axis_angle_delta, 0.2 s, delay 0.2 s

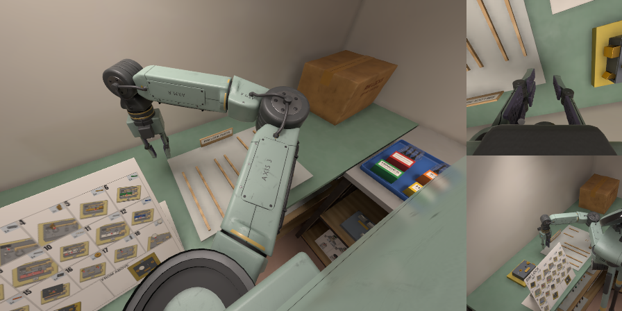R 691 -21 118, 1 0 -100, 24 97 0, 34. Base. Head -30 48. Camera 224 -39 535, 58 -34 -74, -50 -87 0

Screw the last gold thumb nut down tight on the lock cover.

position: -1.1 -6.2 0.0; rotation: -0.01 0.00 1.00 17.8
base: 0.0 0.0 0.0
